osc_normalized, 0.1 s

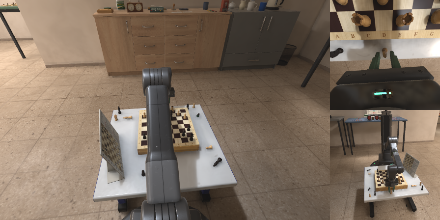R 791 4 439, 0 0 -100, -16 99 0, 28. Base. Camera -81 1 1075, 79 1 -61, 1 -100 0

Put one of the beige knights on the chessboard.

[-0.002, 0.005, -0.016, 0.000, 0.000, 0.000, 0.48, 0.000, 0.000, 0.000]
